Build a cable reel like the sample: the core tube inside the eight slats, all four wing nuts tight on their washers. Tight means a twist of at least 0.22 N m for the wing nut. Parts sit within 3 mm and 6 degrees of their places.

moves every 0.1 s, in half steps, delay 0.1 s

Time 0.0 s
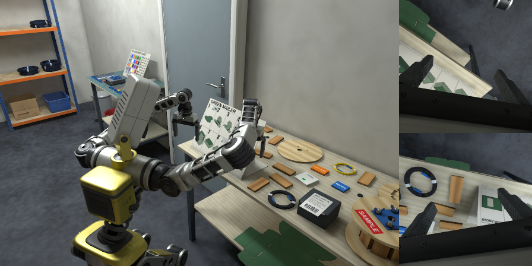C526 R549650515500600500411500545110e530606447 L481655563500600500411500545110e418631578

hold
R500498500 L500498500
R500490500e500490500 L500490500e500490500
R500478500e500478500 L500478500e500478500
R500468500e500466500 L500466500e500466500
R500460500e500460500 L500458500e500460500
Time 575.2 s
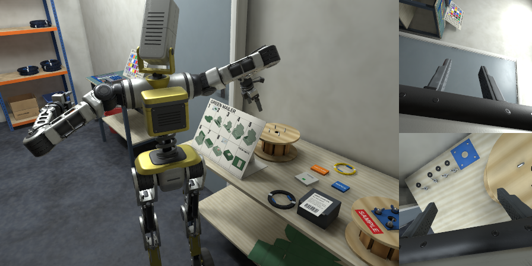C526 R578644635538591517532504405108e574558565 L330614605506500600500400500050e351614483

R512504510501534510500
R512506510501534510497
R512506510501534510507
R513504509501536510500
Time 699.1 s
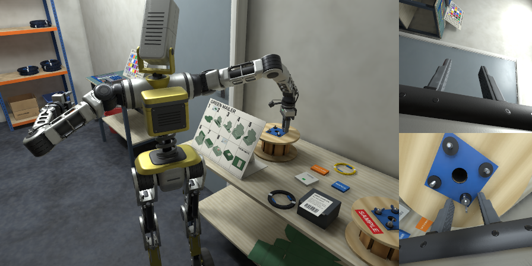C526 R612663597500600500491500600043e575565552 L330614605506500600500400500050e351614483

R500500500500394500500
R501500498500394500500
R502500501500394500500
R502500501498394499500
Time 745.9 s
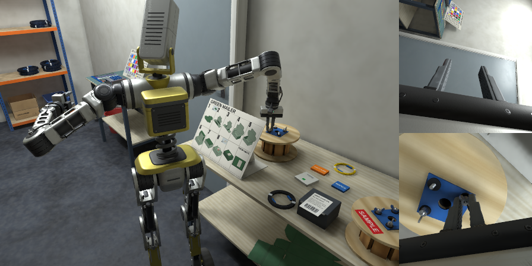C526 R591663597500600501401500512013e571561545 L330614605506500600500400500050e351614483

R499500502500592500500
R499500502500596500500
R500500500500596500500
R500500500500596500500e498484518
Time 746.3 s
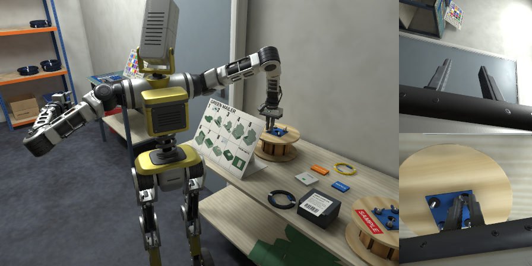C526 R591663597500600501430500571013e571557549 L330614605506500600500400500050e351614483

R500500500500596500500e498486518
R500500500500596500500
R500500500500596500500
R500500500500596500500
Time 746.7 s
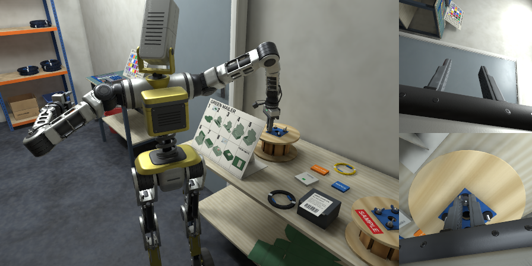C526 R591663597500600500493500600013e570553554 L330614605506500600500400500050e351614483

R501500498500596500500
R501500498500596500500
R501500498499596502500
R499500497499596502500
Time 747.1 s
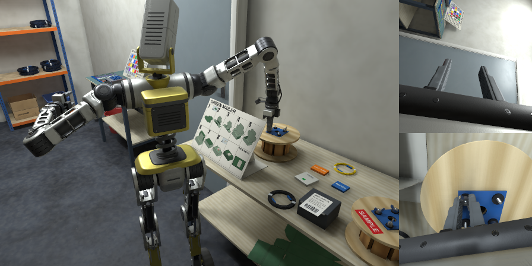C526 R591663597500600500560499580013e569549560 L330614605506500600500400500050e351614483

R499500497498594499500
R499500497498594499500
R499500497498596499500
R499500497499590502500
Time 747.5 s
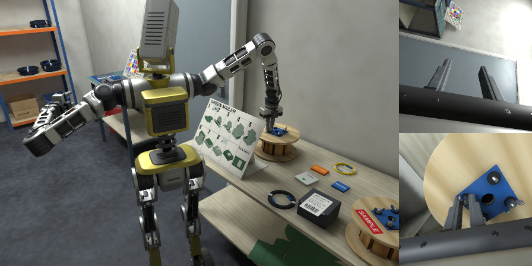C526 R591663597500600500598500522013e568546567 L330614606506500600500400500050e351614483

R499500497499556502500
R499500497500520500500
hold
hold
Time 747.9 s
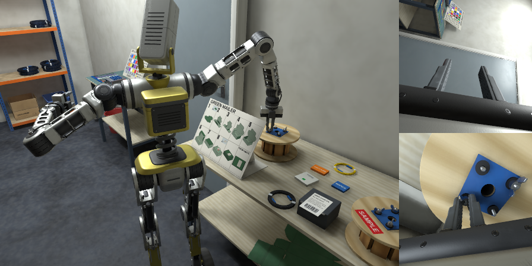C526 R592663597500600500599500488013e567545571 L330614605506500600500400500050e351614483

R499500497497500501530
hold
hold
hold
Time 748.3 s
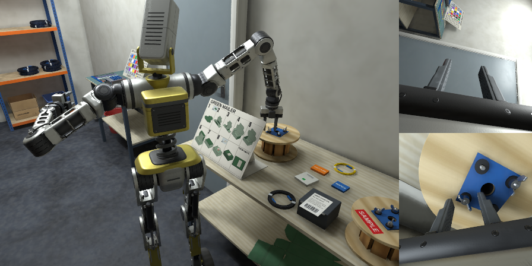C526 R592663597500600499599500487043e567545572 L330614605506500600500400500050e351614483

R499500502500492500500
R500500500500456500500
R500500500500416500500
R500498500500398500500
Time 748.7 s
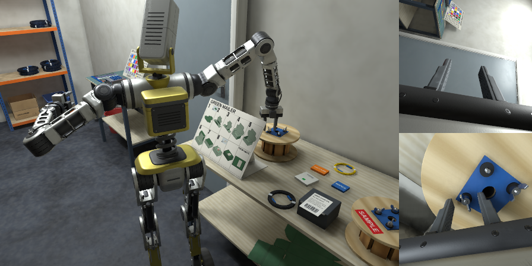C526 R591663597500600499600500509043e567545571 L330614606506500600500400500050e351614483

R500500500500394500500
R500500500500394500500
R500500500500394500500
R500500500500394500500
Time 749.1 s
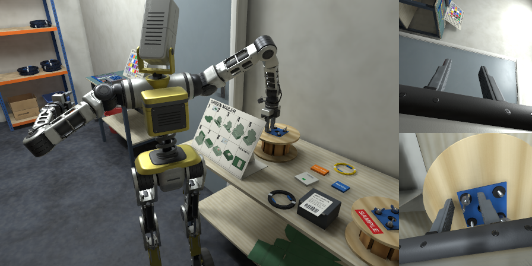C526 R591663597501600500564500577043e569548562 L330614605506500600500400500050e351614483

R500500500500394500500
R500500500500396500500
R500500500500396500500
R502500501500394500500
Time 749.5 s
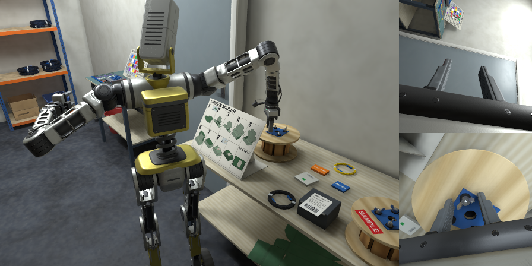C526 R591663597501600500491500600043e570553555 L330614605506500600500400500050e351614483

R503500499500394500500
R501500498500394500500
R498500499500394500500
R499500502500394500500
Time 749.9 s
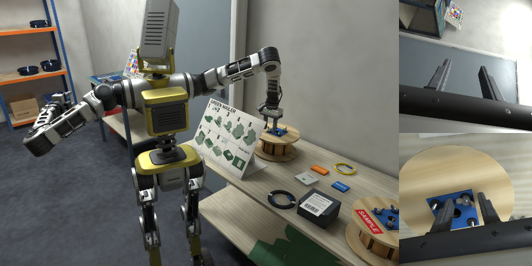C526 R592663597500600501423500564043e571557549 L330614605506500600500400500050e351614483

R499500502498402499500
R500500500498438499500
R500500500500476500500
hold
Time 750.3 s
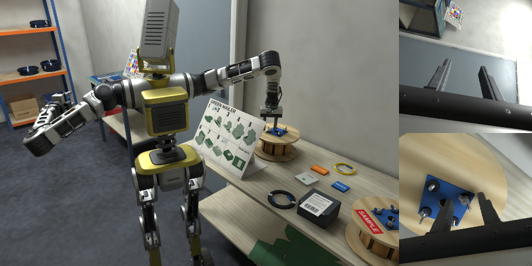C526 R591663597500600500401500512043e571560546 L330614605506500600500400500050e351614483

hold
R500500500500502500460
R500500500500502500460
R500500500500500500464
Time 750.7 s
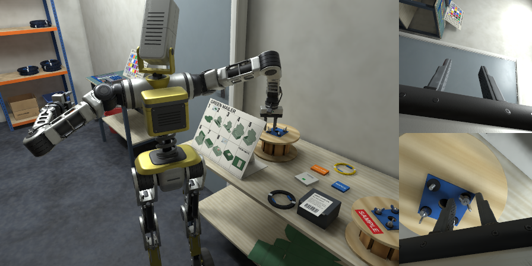C526 R591663597500600500401500512020e571560546 L330614605506500600500400500050e351614483

hold
R500500500500508500500
R500500500500544500500
R500500500500582500500
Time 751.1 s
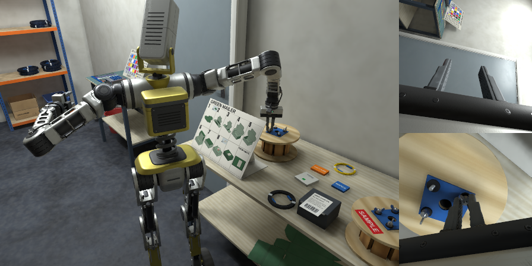C526 R591663597500600501402500518013e571560546 L330614605506500600500400500050e351614483

R500500500500602500500
R500500500500606500500
R500500500500606500500e498486518
R500500500500606500500
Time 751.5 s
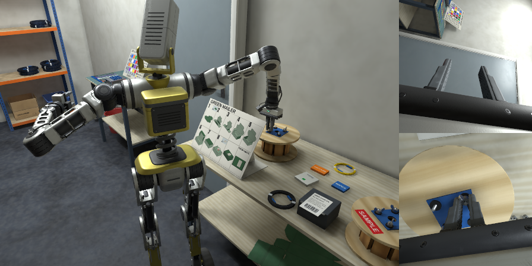C526 R591663597501600500439500580013e571556550 L330614605506500600500400500050e351614483

R500500500500606500500
R500500500500606500500
R500500500500606500500
R501502498500606500500
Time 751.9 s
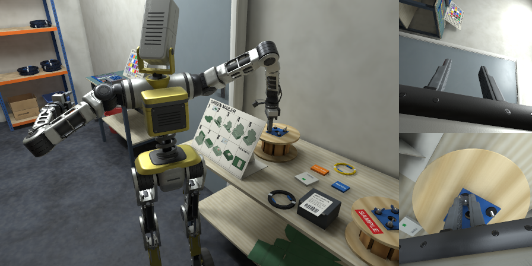C526 R591663597501600500513500599013e570553555 L330614605506500600500400500050e351614483

R501502498500606500500
R501502498500606500500
R501502498500606500500
R501502498500606500500
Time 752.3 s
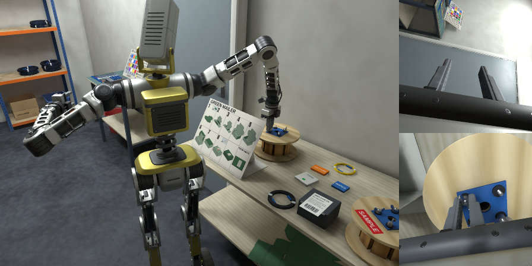C526 R591663597500600500579500561013e569549562 L330614605506500600500400500050e351614483

R500502500500606500500
R500502500498600499500
R500502500497562501500
R500502500500522500500
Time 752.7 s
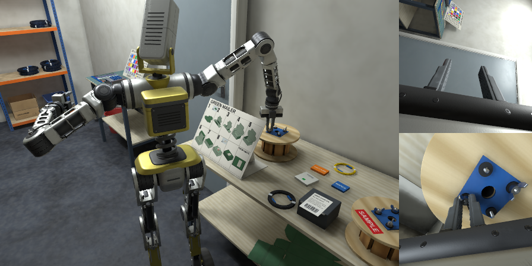C526 R592663597500600500600500492013e567545570 L330614605506500600500400500050e351614483

hold
R500500500500500500500
hold
hold
R500500500500500500530
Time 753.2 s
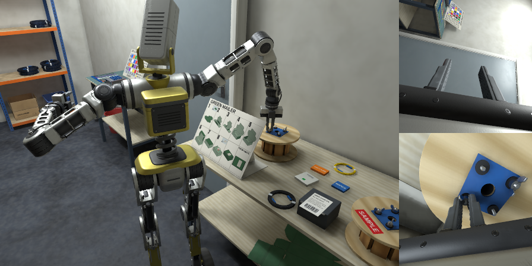C526 R592663597500600500599500488013e567545571 L330614605506500600500400500050e351614483

hold
hold
hold
R500500500500492500500
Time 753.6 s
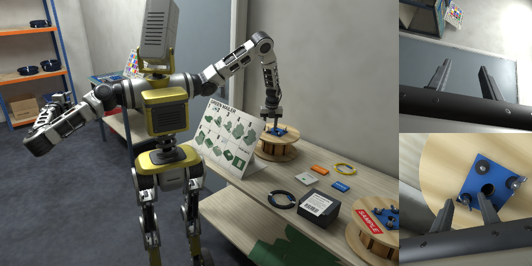C526 R592663597500600500599500488043e567545571 L330614605506500600500400500050e351614483

R500502500500456500500
R500502500500416500500
R500500500500398500500
R499498497500394500500
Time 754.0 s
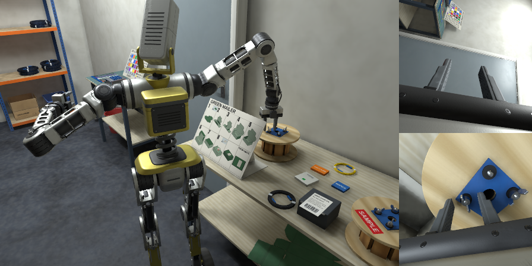C526 R591663597500600500598500519043e568546568 L330614605506500600500400500050e351614483

R500498500500394500500
R500500500500394500500
R502500501500396500500
R500500500500396500500
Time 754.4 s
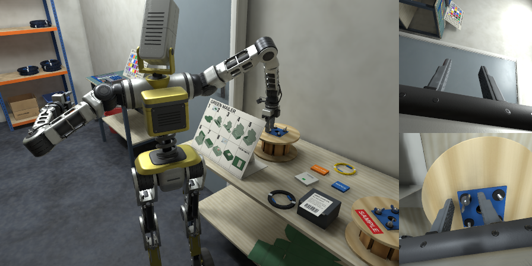C526 R591663597500600500556500583043e570550559 L330614605506500600500400500050e351614483

R500500500500394500500
R500500500500394500500
R500500500500394500500
R500500500498394499500
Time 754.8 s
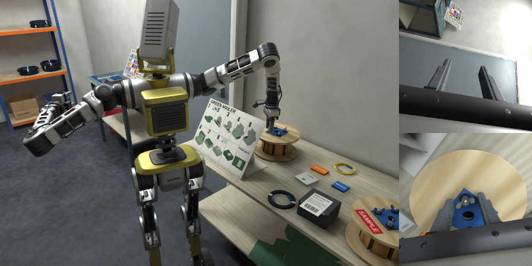C526 R591663597500600501481500598043e571555552 L330614605506500600500400500050e351614483

R499500502500394500500
R499500502500394500500
R500500500500394500500
R500500500500402500500
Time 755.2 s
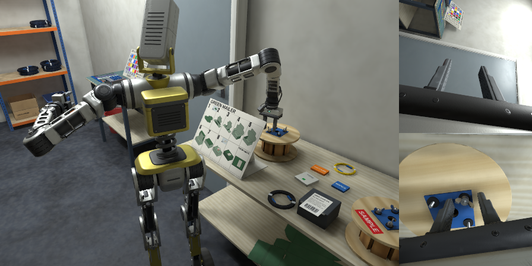C526 R591663597500600501417500556043e571559548 L330614605506500600500400500050e351614483

R501500498500438500500
hold
R500500500500496500500
hold
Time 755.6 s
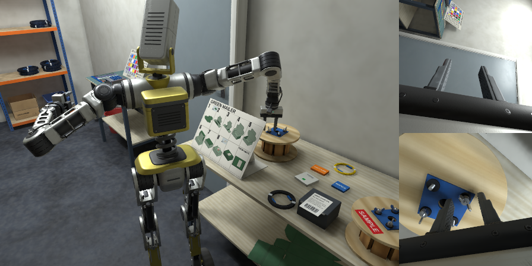C526 R591663597500600501401500512043e571561545 L330614605506500600500400500050e351614483

R500500500500500500460
R500500500500502500460
R500500500500500500460
R499500502500500500487
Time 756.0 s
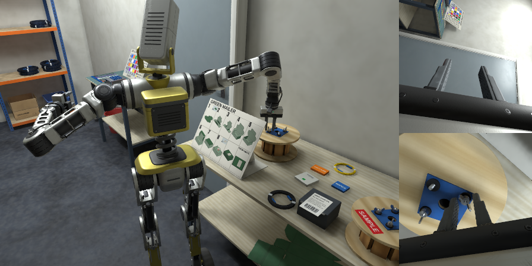C526 R592663597500600501401500512013e571561545 L330614605506500600500400500050e351614483

hold
hold
R500500500500524500500
R500500500500566500500
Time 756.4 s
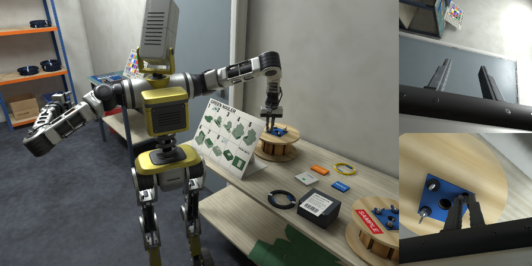C526 R591663597500600501401500514013e571561545 L330614605506500600500400500050e351614483

R500500500500594500500
R500502500500604500500
R500502500500606500500e500484519
R500502500500606500500e500486519
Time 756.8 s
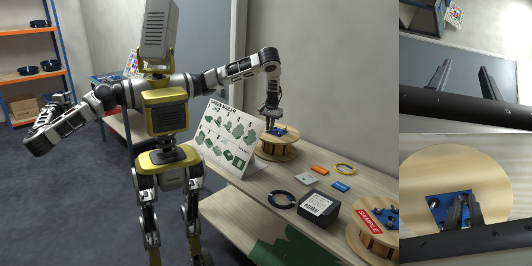C526 R591663597500600501432500573013e571558549 L330614605506500600500400500050e351614483

R500502500500606500500
R500502500500606500500
R500502500500606500500
R500502500500606500500
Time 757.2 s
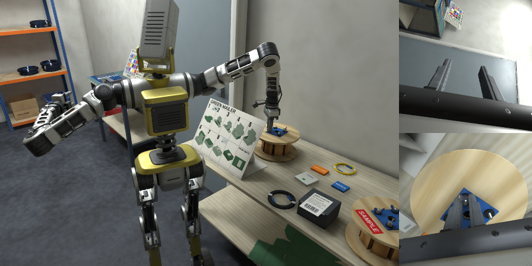C526 R591663597501600500503500600013e571554554 L330614605506500600500400500050e351614483

R500502500500608500500
R500502500500608500500
R500502500500606500500
R500502500500606500500
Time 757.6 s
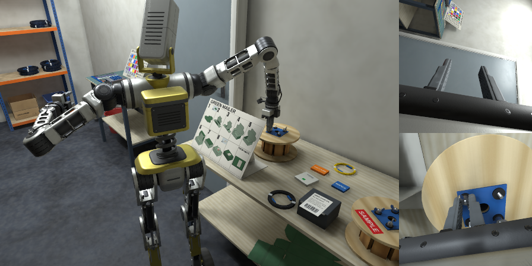C526 R591663597501600500573500568013e570549561 L330614605506500600500400500050e351614483

R500502500500606500500
R500502500500606500500
R500502500500582500500
R500502500500540500500
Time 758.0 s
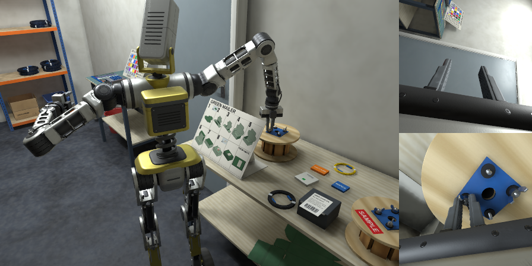C526 R591663597500600500600500498013e568546568 L330614605506500600500400500050e351614483

hold
hold
R500502500500500500530
hold
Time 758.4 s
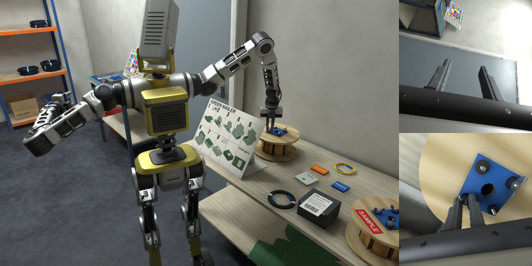C526 R591663597500600500599500488015e567545570 L330614605506500600500400500050e351614483

hold
hold
R500500500500492500500
R500500500500456500500
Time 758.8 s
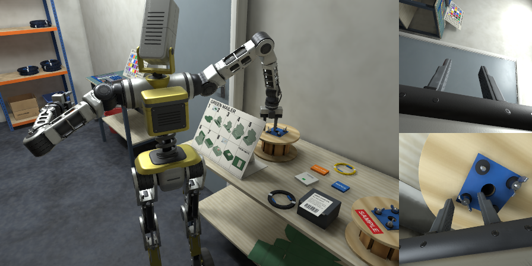C526 R591663597500600500599500488043e568545571 L330614605506500600500400500050e351614483

R500500500500416500500
R500500500500398500500
R500500500500394500500
R500498500500394500500
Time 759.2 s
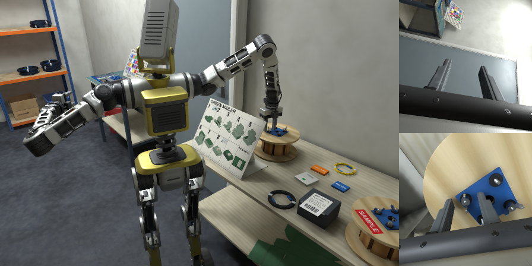C526 R591663597500600500588500547043e569547565 L330614605506500600500400500050e351614483

R500498500500394500500
R500500500500394500500
R500500500500394500500
R500500500500396500500
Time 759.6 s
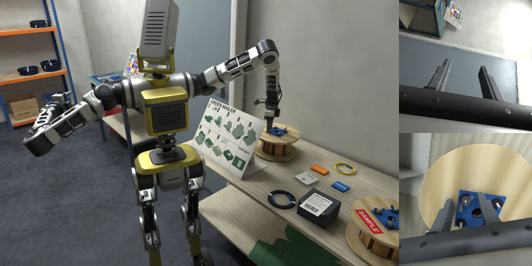C526 R591663597500600500529500596043e570552557 L330614605506500600500400500050e351614483

R500500500500396500500
R500500500498394499500
R500500500498394499500
R500500500500394500500
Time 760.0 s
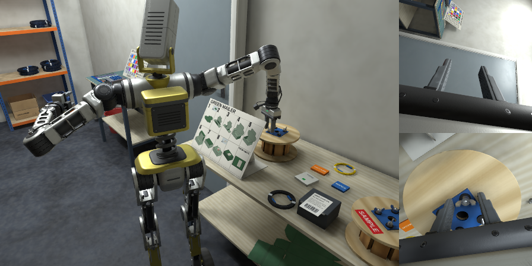C526 R591663597501600500453500588043e571556551 L330614605506500600500400500050e351614483

R502500501500394500500
R503500499500394500500
R500500500500402500500
R500500500500438500500
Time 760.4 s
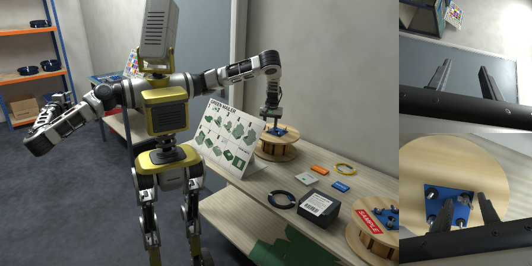C526 R592663597500600501405500530043e572560547 L330614605506500600500400500050e351614483

R500500500500476500500
hold
hold
R498500499500502500460
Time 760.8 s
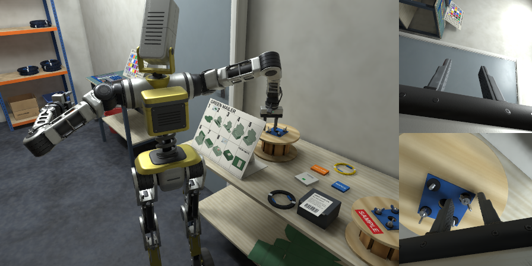C526 R592663597500600501401500511043e572561545 L330614605506500600500400500050e351614483

R498500499500500500460
R500500500500500500474
hold
R500500500500508500500
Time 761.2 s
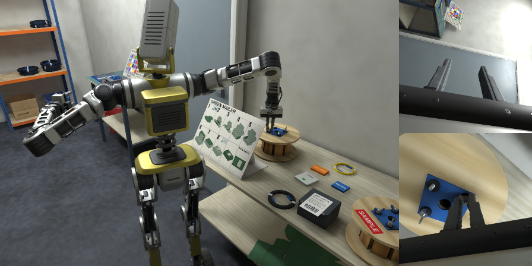C526 R591663597500600501401500512013e571561545 L330614605506500600500400500050e351614483

R500500500500544500500
R502500501500582500500e500492512
R502500501500602500500
R502502501500606500500
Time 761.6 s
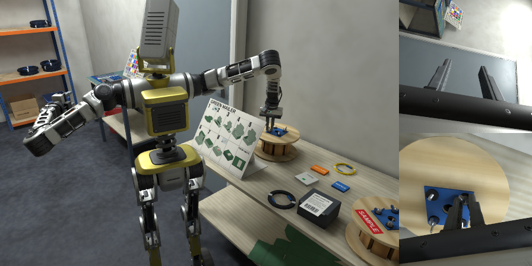C526 R591663597500600500413500550013e571560547 L330614605506500600500400500050e351614483

R500502500500606500500
R500502500500606500500
R500502500500606500500
R500502500500606500500
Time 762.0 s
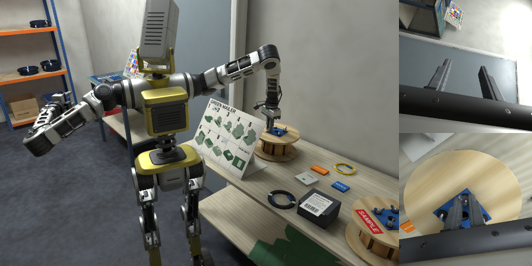C526 R591663597501600500474500597013e571556551 L330614605506500600500400500050e351614483

R500502500500606500500
R500502500500606500500
R500502500500606500500
R501502498500606500500
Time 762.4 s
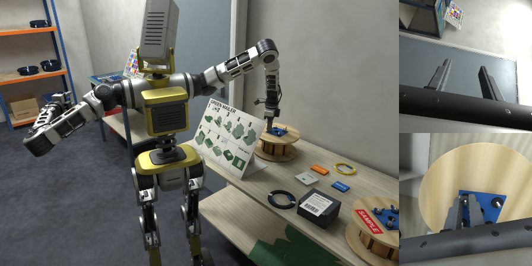C526 R591663597501600500550500587013e570551558 L330614605506500600500400500050e351614483

R501502498500606500500
R501502498500606500500
R501502498500606500500
R499502497500600500500
